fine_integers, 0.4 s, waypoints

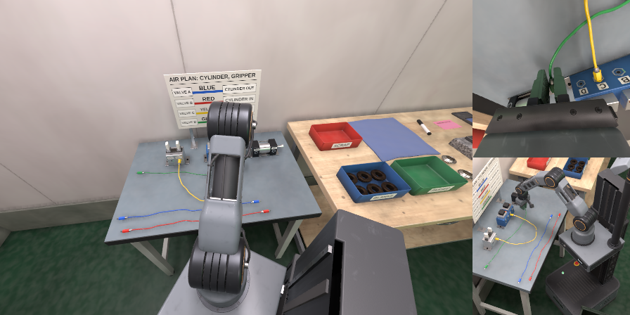R 211 -475 75, 1 -7 -100, 97 25 0, 13. Base. Head -65 46. Camera -26 93 722, 29 -63 -72, -91 -42 0
21091,-47545,7484,18914,24435,-699,1251,0,0,0,-11385,7990

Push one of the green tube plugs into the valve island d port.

21901,-47391,6284,15223,26786,-482,47,-8,0,2,-11383,7990
